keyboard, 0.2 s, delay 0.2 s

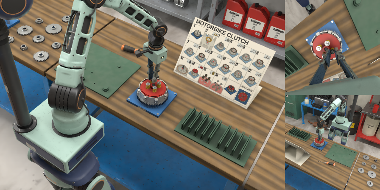R 98 1114 1185, 0 100 0, -63 0 77, 18. Base. Camera 2113, 3 72 69, 100 -5 0

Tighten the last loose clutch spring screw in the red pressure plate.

> r2 s1 q11 z15
